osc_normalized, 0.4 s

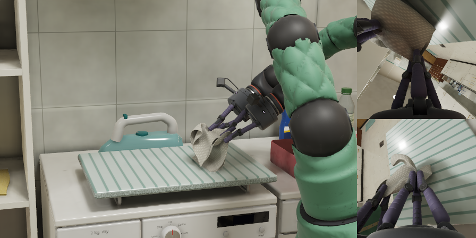R 614 189 154, -8 81 -57, 100 10 -1, 5. L 517 184 154, 8 82 -56, -41 -49 -77, 7. Camera -949 758 592, 93 -28 -24, -28 -96 1

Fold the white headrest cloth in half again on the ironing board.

[0.006, -0.082, -0.077, -0.104, 0.000, 0.002, 1.00, 0.003, -0.090, -0.078, -0.046, 0.002, -0.001, 0.87]
